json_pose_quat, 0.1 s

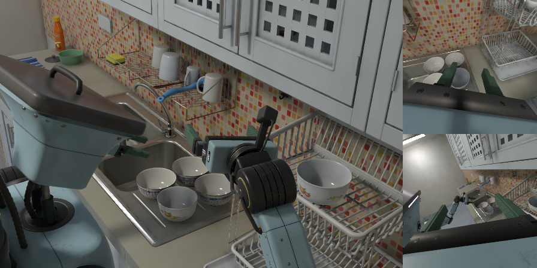R 319 -130 676, 30 95 -8, 94 -31 -15, 110. L 442 422 340, 85 -26 -46, -38 -90 -20, 58. Camera -163 -769 1101, 50 73 -47, 83 -56 2
{"right": {"position": [0.319, -0.130, 0.676], "rotation": [0.439, -0.625, -0.389, -0.515], "gripper": 0.110}, "left": {"position": [0.442, 0.422, 0.340], "rotation": [0.016, 0.824, -0.222, 0.521], "gripper": 0.058}}

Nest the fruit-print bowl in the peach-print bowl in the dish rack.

{"left": {"position": [0.462, 0.415, 0.294], "rotation": [0.017, 0.832, -0.218, 0.510], "gripper": 0.054}}
